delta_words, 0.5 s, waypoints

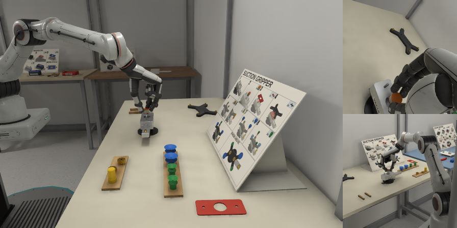R -114 291 976, 1 100 2, 74 -2 67, 19, tips 21 45 177, 34 84 178, 8 85 178, -14 61 79, -31 60 72. Base. Camera 1253, -1 31 95, 100 2 0

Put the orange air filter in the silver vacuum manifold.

R right 2 down 11 tipright 1 close 15t502513497i498492497m500494498r500500500l501500500
